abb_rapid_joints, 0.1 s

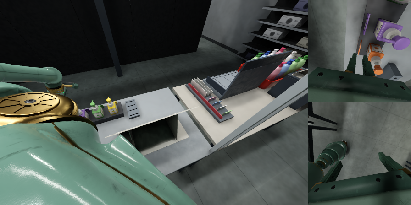R joints 108 13 68 106 23 131 8, 199 -583 439, 0 0 -100, 0 -100 0, 110. L joints 69 114 -107 83 110 -69 -40, 67 734 151, -23 14 -96, -50 -86 -1, 19. Torso joints 405. Base. Head 39 49. Camera 105 49 639, 51 42 -75, 63 -77 0
T_ROB_R: MoveAbsJ [108.3,13.0,67.5,106.1,23.4,130.8,8.3], vmax, fine, tool0;
T_ROB_R: g_MoveTo 110.0;
T_ROB_L: MoveAbsJ [68.7,114.2,-107.0,83.3,110.4,-68.7,-40.4], vmax, fine, tool0;
T_ROB_L: g_MoveTo 18.9;
Set_torso [404.7];
Set_base [0.0,0.0,0.0];
Set_head [39.3,48.7];

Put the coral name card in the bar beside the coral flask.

T_ROB_R: MoveAbsJ [108.3,13.0,67.5,106.0,23.3,130.8,8.3], vmax, fine, tool0;
T_ROB_L: MoveAbsJ [68.7,117.9,-100.7,85.7,112.4,-76.6,-39.1], vmax, fine, tool0;
Set_head [39.2,48.7];
